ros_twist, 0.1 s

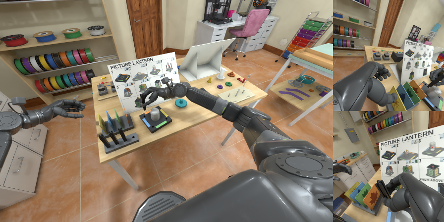R 552 -101 1000, -6 80 -60, 99 10 3, 11, tips 15 32 124, 24 58 126, 7 59 125, -10 43 56, -22 42 50. L 582 195 1030, -7 -82 -57, -100 9 0, 50, tips 15 -14 124, 21 -79 126, 4 -79 125, -12 -80 122, -28 -82 109. Base. Head -23 48. Camera 66 -30 1466, 61 -26 -75, -38 -92 0

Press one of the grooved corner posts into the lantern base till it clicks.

right_twist: {linear: {x: 0.086, y: -0.183, z: -0.076}, angular: {x: -0.05, y: 0.03, z: 0.25}}
right_gripper: {position: 0.000}
right_thumb: {thumb_x: 0.000, thumb_y: 0.000, thumb_z: 0.000}
right_index: {index_x: 0.000, index_y: 0.000, index_z: 0.000}
right_middle: {middle_x: 0.000, middle_y: 0.000, middle_z: 0.000}
right_ring: {ring_x: 0.000, ring_y: 0.000, ring_z: 0.000}
right_little: {little_x: 0.000, little_y: 0.000, little_z: 0.000}
left_twist: {linear: {x: 0.000, y: 0.000, z: 0.000}, angular: {x: 0.00, y: 0.00, z: 0.00}}
left_gripper: {position: 0.050}
left_thumb: {thumb_x: 0.000, thumb_y: 0.000, thumb_z: 0.000}
left_index: {index_x: 0.000, index_y: 0.000, index_z: 0.000}
left_middle: {middle_x: 0.000, middle_y: 0.000, middle_z: 0.000}
left_ring: {ring_x: 0.000, ring_y: 0.000, ring_z: 0.000}
left_little: {little_x: 0.000, little_y: 0.000, little_z: 0.000}
cmd_vel: {linear: {x: 0.000, y: 0.000}, angular: {z: 0.00}}
head: {pan: 0.00, tilt: 0.00}
